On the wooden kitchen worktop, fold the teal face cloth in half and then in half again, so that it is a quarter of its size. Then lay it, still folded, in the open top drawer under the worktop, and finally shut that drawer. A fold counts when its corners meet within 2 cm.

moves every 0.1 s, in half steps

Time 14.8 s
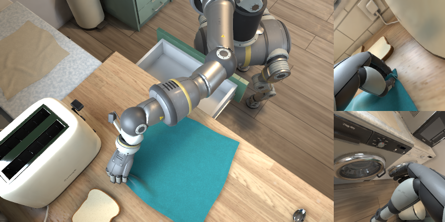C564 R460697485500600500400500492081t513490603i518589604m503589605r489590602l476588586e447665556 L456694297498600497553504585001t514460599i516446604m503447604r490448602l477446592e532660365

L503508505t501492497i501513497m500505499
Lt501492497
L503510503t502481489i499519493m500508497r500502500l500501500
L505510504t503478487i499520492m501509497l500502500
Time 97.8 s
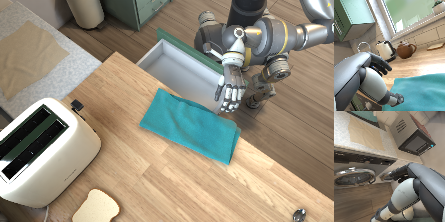C564 R460645485500600500400499492081t513490603i518589604m503589605r489590602l476588586e489601567 L532674341469575441480556581053t513493604i518428605m503427605r490427602l478429593e619663398

L511504512494480523500
L512504510495480525500
L514504512495480525500
L514504512495480525500
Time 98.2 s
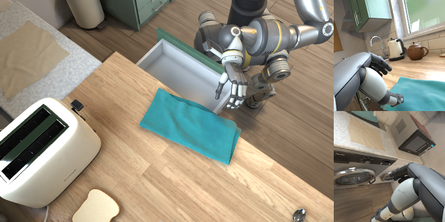C564 R460645485499600500400499492081t513490603i518589604m503589605r489590602l476588586e489601567 L535675343466566433459553574053t513493604i518428605m503427605r490427602l478429593e617671404

L512504510495480527500e488530529
L512504510497480529500e488528529
L514504509498480530500e486530532
L514506509498482530500e485530534
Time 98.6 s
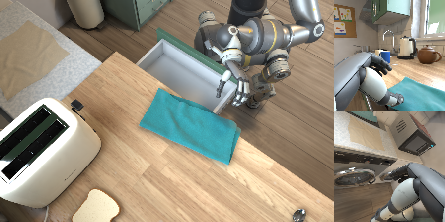C564 R460645485499600500400499492081t513490603i518589604m503589605r489590602l476588586e489601567 L538675345463557427438543565053t513493604i518428605m503427605r490427602l478429593e615677411

L514506509498482530500e485528534
L514506509501482530500e483526533
L514506509503482531500e483526533
L512506507501484533500e481524531
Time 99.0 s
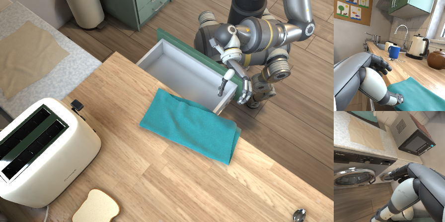C564 R460645485500600500400499492081t513490603i518589604m503589605r489590602l476588586e489601567 L540676346461549422422527556053t513493604i518428605m503427605r490427602l478429593e611683418

L510508506501484533500e481522531
L512508505504484532500e483520530
L512506505506484531500
L510506503506486531500
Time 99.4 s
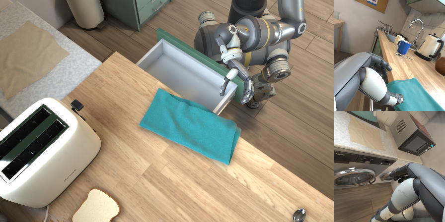C564 R460645485499600500400499492081t513490603i518589604m503589605r489590602l476588586e489601567 L543678347459542419412505547053t513493604i518428605m503427605r490427602l478429593e607688425

L509508502506486531500
L510508503506488531500
L509506502506488531500t500501500l500498499e485512521
L509508502506488531500e485510518
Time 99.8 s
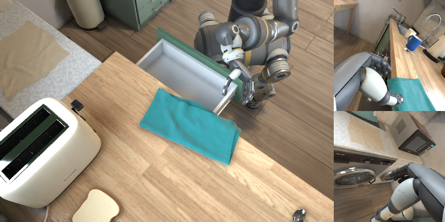C564 R460645485500600500400499492081t513490603i518589604m503589605r489590602l476588586e489601567 L545679348458536417409483539053t513493604i518428605m503427605r490427602l478429593e603691430

L510510501507488529500i500499500l499496499e482510521
L509512502508490530500l499496499e482510524
L509512502508490530500t500501500m500499500r500499500l499496499e484510523
L507514501508490530500e484508523
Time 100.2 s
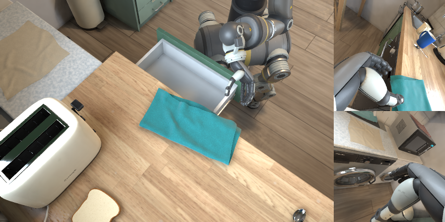C564 R460645485500600500400500492081t513490603i518589604m503589605r489590602l476588586e489601567 L546681348457531415413460530054t513494604i518427605m503427605r490427602l477425592e600693435

L507516501510490529500i500499500e484508523
L508514499508490528500l500499500e485506521
L507514501508490528500t500501500m500499500r500499500e486506520
L506514500510492529500
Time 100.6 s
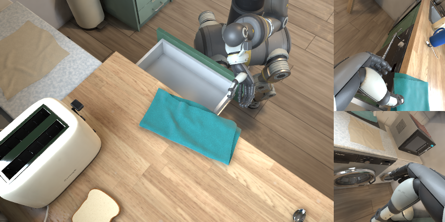C564 R460645485499600500400499492081t513490603i518589604m503589605r489590602l476588586e490601567 L548684348457527414422441520056t512495605i518426605m503426605r490426602l477425592e597694440

L506516500510492529500
L506514500508492528500
L506514500509492526500
L504514498509494526500e491504511
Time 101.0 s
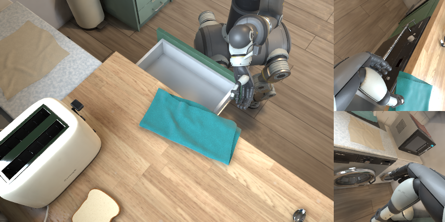C564 R460645485500600500400500492081t513490603i518589604m503589605r489590602l476588586e489601567 L549687348456524413435425512056t512495605i518426605m503426605r490425602l477425592e593696444

L503514500509494526500e494502510
L503514500508494525500e491502511
L503512497508494525500e488502511
L501514496509494523500e488504508
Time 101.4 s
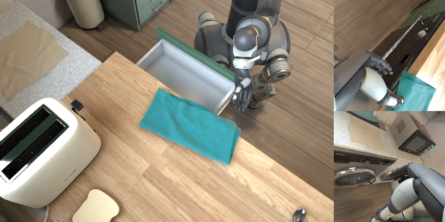C564 R460645485499600500400499492081t513490603i518589604m503589605r489590602l476588586e489601567 L549690347456521413450414504056t512495605i518426605m503426605r490425602l477425592e591696446

L500514497509494523500e489502507
L500514497509494523500
L500512494508496522500
L498512493508496522500
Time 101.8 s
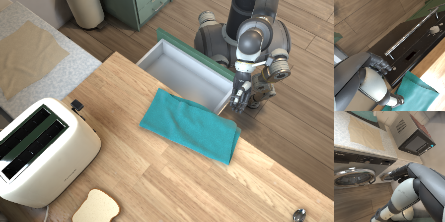C564 R460645485499600500400499492081t513490603i518589604m503589605r489590602l476588586e489601567 L549693346456519413465406497056t512495605i518426605m503426605r490425602l477425592e589697447

L500512494508496522500
L498514496509496521500e496500502
L498512496509496518500e508500496
L501506496504498511500e511500493
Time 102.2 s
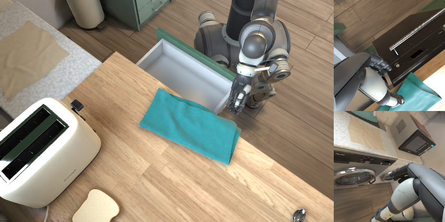C564 R460645485500600500400500492081t513490603i518589604m503589605r489590602l476588586e489601567 L549695345456518412479403490056t512495605i518426605m503426605r490425602l477425592e588697448

Le507500498
hold
hold
L493496502504500498500
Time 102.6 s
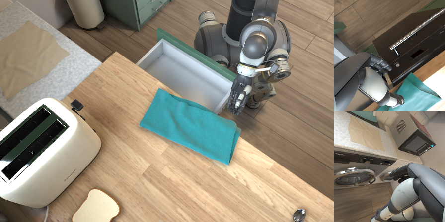C564 R460645485499600500400499492081t513490603i518589604m503589605r489590602l476588586e489601567 L549695345455518412480403490056t512495605i518426605m503426605r490425602l477425592e589697447

L486490504507502498500e474502491
L481486505508504499500e463502488
L478484505510506498500e462502483
L475482505511506499500e454500480
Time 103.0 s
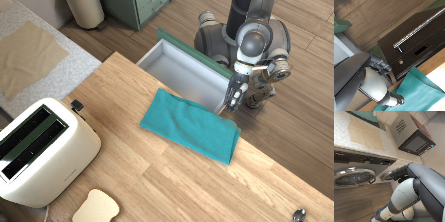C564 R460645485500600500400499492081t513490603i518589604m503589605r489590602l476588586e489601567 L545693346453525415478404484056t512495605i518426605m503426605r490425602l477425592e582697445

L473480504513506497500e443498481
L471482504513506497500e436496477
L470484501514506499500e437494476
L469486500515506497500e450492469
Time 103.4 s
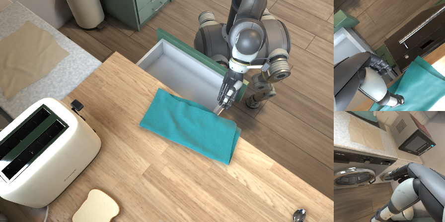C564 R460645485500600500400500492081t513490603i518589604m503589605r489590602l476588586e489601567 L538689347449533420476406476056t512495605i518426605m503426605r490425602l477425592e570696440

L467484499515506497500
L470484498515506497500
L470486496513506497500
L471490494513504497500
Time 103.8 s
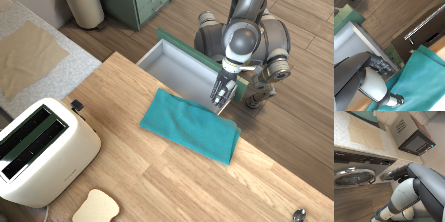C564 R460645485499600500400499492081t513490603i518589604m503589605r489590602l476588586e489601567 L532686347447542427473409468056t512495605i518426605m503426605r490425602l477425592e563694432

L475490495511504496500
L478492498511504496500
L481494497510504498500
L485498493
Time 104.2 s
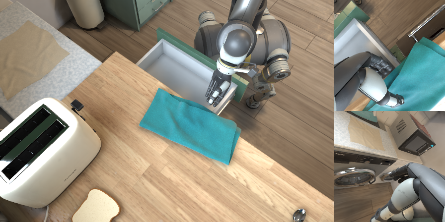C564 R460645485499600500400499492081t513490603i518589604m503589605r489590602l476588586e489601567 L527685346446549431470413462056t512495605i518426605m503426605r490425602l477425592e558691427

L486502488
L489504488
L492506488
L496506489
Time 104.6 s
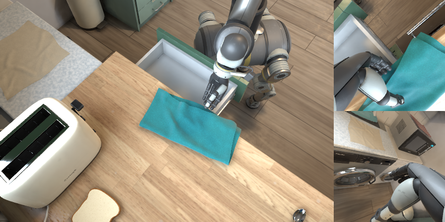C564 R460645485500600500400499492081t513490603i518589604m503589605r489590602l476588586e489601567 L525686344446549431470413462056t512495605i518426605m503426605r490425602l477425592e557691425

L501508490
L502506491e487496503
L503506490e481496505
L502504491
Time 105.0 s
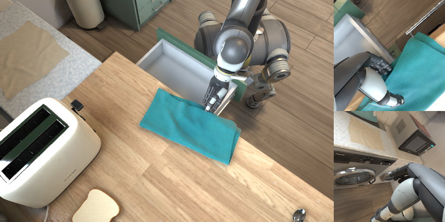C564 R460645485500600500400499492081t513490603i518589604m503589605r489590602l476588586e489601567 L526688342446549431470413462056t512495605i518426605m503426605r490425602l477425592e555690425

L504502493
hold
hold
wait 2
L503504500500498503500
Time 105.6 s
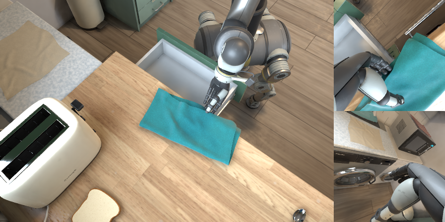C564 R460645485500600500400500492081t513490603i518589604m503589605r489590602l476588586e489601567 L526687341446549431470413462056t512495605i518426605m503426605r490425602l477425592e555690425

L504506498503496505500
L507506495506494508500
L506506492508494509500
L506506492506494508500
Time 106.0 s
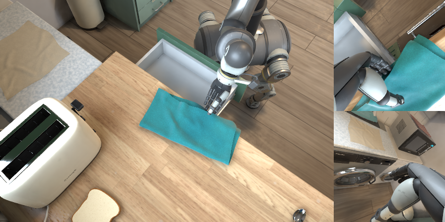C564 R460645485500600500400499492081t513490603i518589604m503589605r489590602l476588586e489601567 L527689340446548431476413457056t512495605i518426605m503426605r490425602l477425592e553689425

L505504491505496507500
L505502491503498505500
L508500491503498503500
L509500492502498501500e487494497
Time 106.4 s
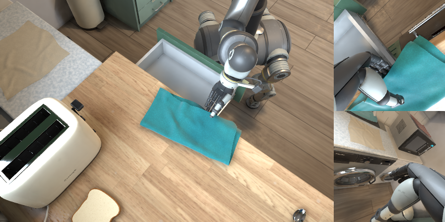C564 R460645485500600500400499492081t513490603i518589604m503589605r489590602l476588586e489601567 L528689338446548431480413455056t512495605i518426605m503426605r490425602l477425592e553689423

L508500491e483492499
L506500490e485492496
L508496491e490494494
L508494491498500499500m500501500e491494495
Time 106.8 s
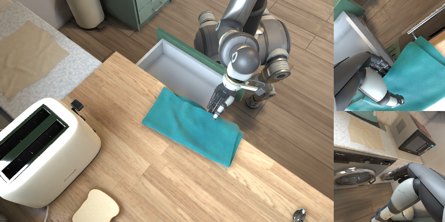C564 R460645485500600500400499492081t513490603i518589604m503589605r489590602l476588586e489601567 L530689336446549431481413454057t512495605i518426605m503425605r490425602l477425592e549687423

L506494492e491494495
L505494494497502497500m500502500e491494495
L504492493e488494495
Le491496495
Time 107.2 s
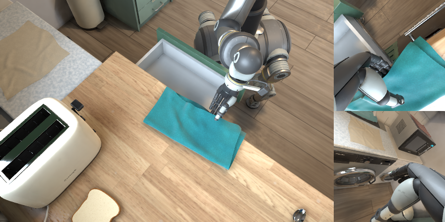C564 R460645485500600500400500492081t513490603i518589604m503589605r489590602l476588586e489601567 L531688335446548431479413455057t512495605i518426605m503425605r490425602l477425592e547686422

L500498497498500499500
Lm500501500
hold
hold
L503500500498502499500e495498503
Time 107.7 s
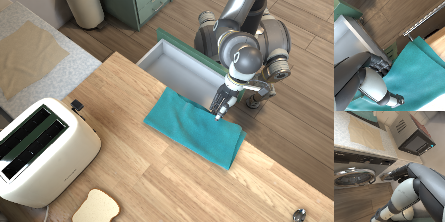C564 R460645485499600500400499492081t513490603i518589604m503589605r489590602l476588586e489601567 L531687335446548431478413456056t512495605i517426605m503427605r490425602l477425592e547686421

L504498498496504499500e489496504
L505494497m500499500e489494501
L507494495497502497500e491494498
L508494494497502497500e497496495
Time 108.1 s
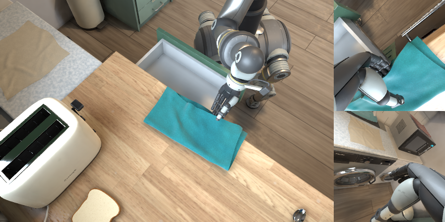C564 R460645485499600500400499492081t513490603i518589604m503589605r489590602l476588586e489601567 L532686334445547431477412458056t512495605i517426605m503426605r490425602l477425592e545685422

L509496492497502497500
L509498489498502496500
L510498488498502496500
L510498488
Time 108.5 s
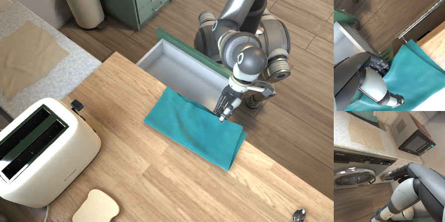C564 R460645485500600500400500492081t513490603i518589604m503589605r489590602l476588586e489601567 L534686332445547431474412460056t512495605i517426605m503426605r490425602l477425592e546684420

L510498488
L510500488
L510500488
L510500488
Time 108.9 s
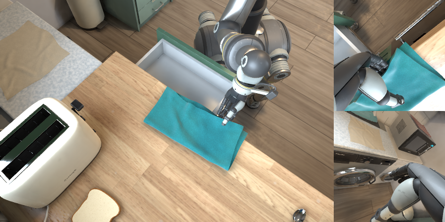C564 R460645485500600500400499492081t513490603i518589604m503589605r489590602l476588586e489601567 L537685329445547431474412461056t512495605i517426605m503426605r490425602l477425592e547684417

L508498491
L507498495
hold
L500500500
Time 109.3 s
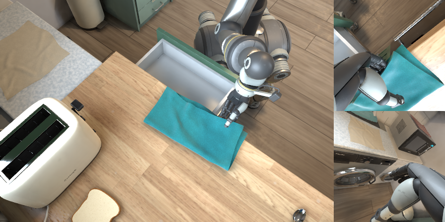C564 R460645485500600500400499492081t513490603i518589604m503589605r489590602l476588586e489601567 L538685328445547431474412461056t512495605i517426605m503426605r490425602l477425592e548683416

hold
Lt500498500i500502500m500502500r500502500l500501500
L500502503t500499500i500501500m500501500r500505500l500504500
L502506504t501489500i500506500m500503500r500506500l500505500
L502508504t500499500i500501500m500501500r500501500l499498499
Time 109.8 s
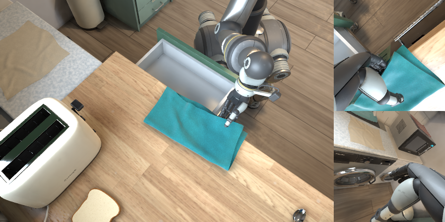C564 R460645485500600500400499492081t513490603i518589604m503589605r489590602l476588586e489601567 L538686329445547431474412461048t513490605i517430605m503428605r490430602l478432593e548684417

L502506501t500497500i500504500m500504500r500502500l499498499
L502506501t500497500i500505500m500505500r500505500l499501498
L503506503t500494500i500507500m500506500r500507500l499506499
L503506503t500491500i500508500m500508500r500508500
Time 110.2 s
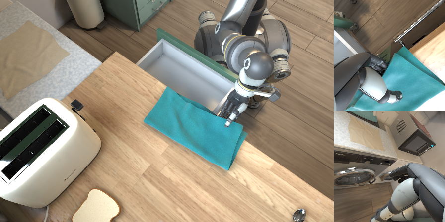C564 R460645485500600500400499492081t513490603i518589604m503589605r489590602l476588586e489601567 L539687329445547431474412461039t513486605i517435605m503434605r490435602l477435592e548684418

L503508503t500490500m500509500l499506499
L502508504t500490500i500505500m500511500r500505500l500507500
L502508504t500496500i500506500m500505500r500506500l500504500
L503508503t500496500i500508500m500505500r500509500l500505500
